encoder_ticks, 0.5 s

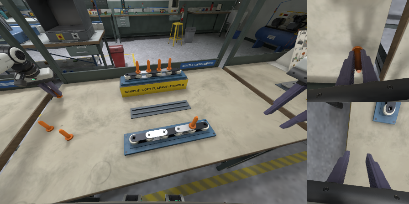R joints 107 82 -80 118 -75 112 -63, 335 -387 187, 0 0 -100, 98 20 0, 40. L joints 86 52 -83 42 81 -76 16, 607 576 42, 23 11 -97, -44 90 0, 15. Torso joints 331. Base. Camera 150 0 450, 69 0 -72, 0 -100 0
3271,2983,1132,3388,1200,3325,1332,40,3023,2641,1104,2526,2975,1184,2230,15,331,0,0,2048

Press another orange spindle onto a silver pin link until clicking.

3271,2983,1132,3388,1200,3325,1332,40,3093,2682,1126,2641,2956,1086,2251,6,331,0,0,2048
